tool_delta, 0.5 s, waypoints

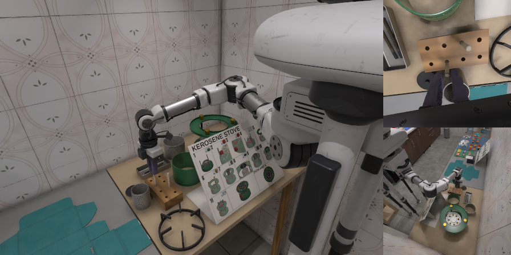R -182 542 698, 0 100 0, 67 0 -74, 17. Base. Camera 671, -2 45 89, 100 5 0

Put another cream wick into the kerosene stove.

R500500515500500500494 B500500500
